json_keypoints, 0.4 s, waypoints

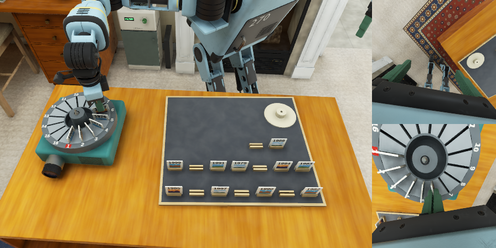R 90 -705 131, -1 0 -100, -96 27 1, 2. L 407 145 284, 0 0 -100, 0 -100 0, 110. Base. Camera 736 -804 818, -50 34 -80, 56 83 0
{"right": {"points": [91.2, -705.0, 250.6, 100.7, -708.1, 130.5, 79.6, -702.2, 130.7]}, "left": {"points": [407.3, 145.1, 404.0, 407.4, 80.0, 284.0, 407.2, 210.0, 284.0]}, "base": [0.0, 0.0, 0.000]}

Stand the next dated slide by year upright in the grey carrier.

{"right": {"points": [92.1, -705.1, 245.0, 100.6, -707.9, 124.9, 81.3, -702.6, 125.1]}, "left": {"points": [407.3, 145.2, 404.0, 407.4, 80.1, 284.0, 407.2, 210.1, 283.9]}, "base": [-0.1, -0.1, 0.000]}
